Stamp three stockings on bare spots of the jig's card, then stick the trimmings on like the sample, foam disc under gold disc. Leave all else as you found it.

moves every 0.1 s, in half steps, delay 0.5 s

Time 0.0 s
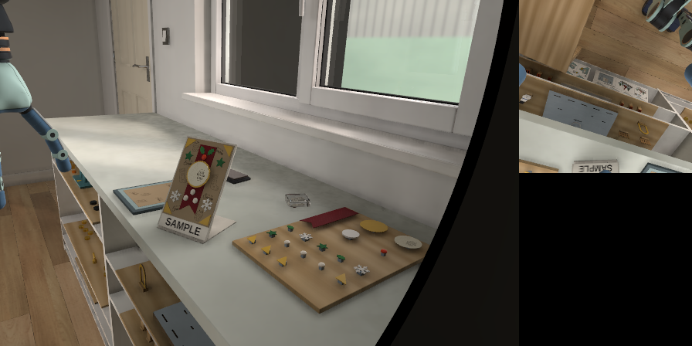C518 R414544369500600500456500590142t500418647i571541647m429541647e342437391

hold
R500494500
R500480500e498482499
R500464500e499464497
R502454501e498456499
R502452501e498458499
R500454500e498458499
R500460500e501456498
R500474500e508458496
Re508474496
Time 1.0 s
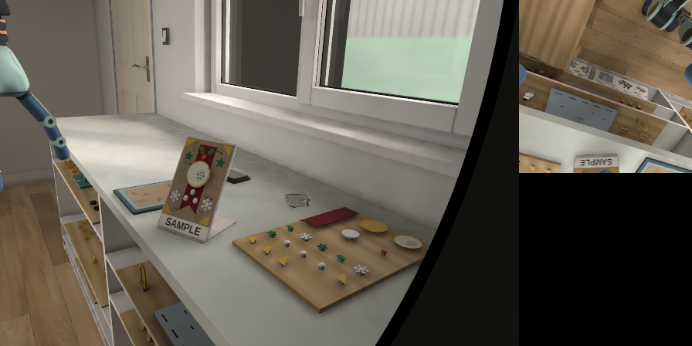C518 R414538369500600500456500590142t500418647i571541647m429541647e341433391

hold
hold
hold
R500498500
B501500500
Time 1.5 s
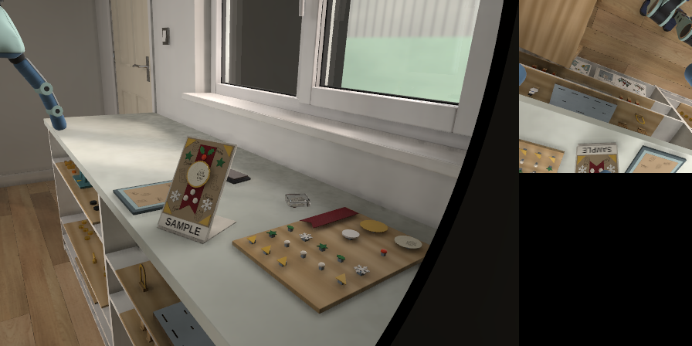C518 R414527369500600500456500590142t500418647i571541647m429541647e342421390

B509501503
B524502507
B539503512
B549503514
B550503514
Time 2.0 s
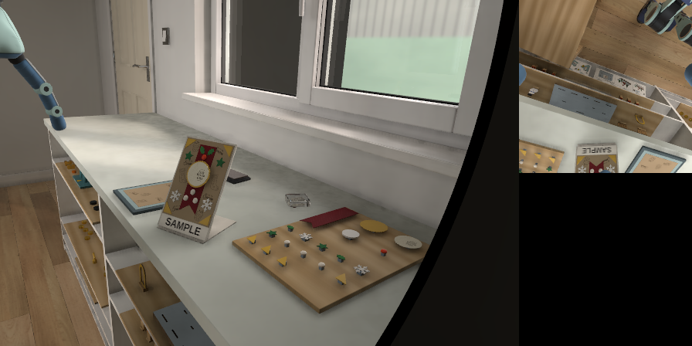C518 R414528369500600500456500590142t500418647i571541647m429541647e342420390

B545503513
B532503510
B516502505
hold
hold
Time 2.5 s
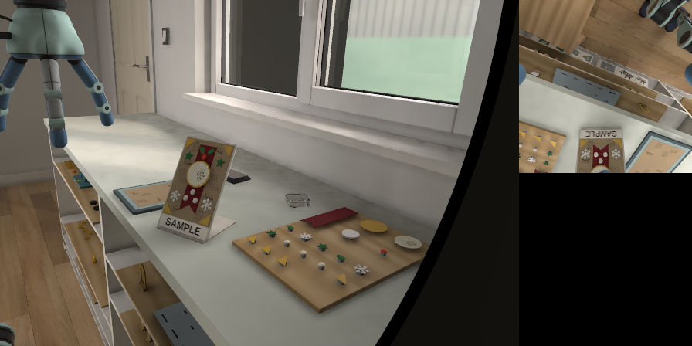C518 R430528382500600500452500588142t500418647i571541647m429541647e355420399

B500500500
B503500501
B505500502
B505500502
B506500501
